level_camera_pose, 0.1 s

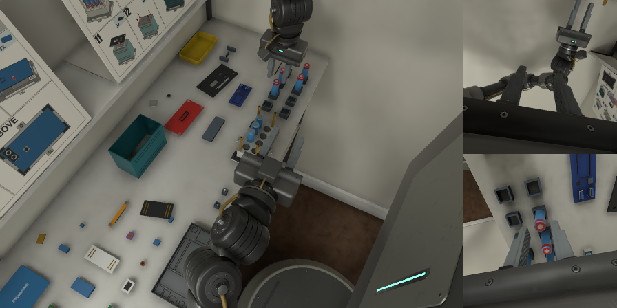R 142 647 637, 0 100 0, -89 0 46, 31. L 118 515 340, 45 1 90, -90 0 45, 40. Base. Camera 1585, 2 86 51, 100 -2 0
R535662409500600500411500546031 L529629335545501590410500545040 B500500500

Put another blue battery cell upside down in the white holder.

R536667410500600500411500546031 L529629335545500589411500545040
